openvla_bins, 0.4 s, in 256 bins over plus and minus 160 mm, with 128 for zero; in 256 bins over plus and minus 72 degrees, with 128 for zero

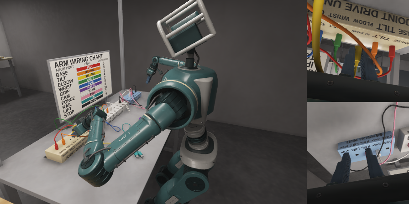R -48 -180 1473, -35 81 46, -33 35 -87, 30. L -408 166 868, -74 48 47, -33 35 -88, 12. Base. Camera 598, 3 -92 -39

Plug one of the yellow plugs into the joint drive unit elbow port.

128 128 128 128 128 128 69 128 128 128 128 128 128 0 128 128 128
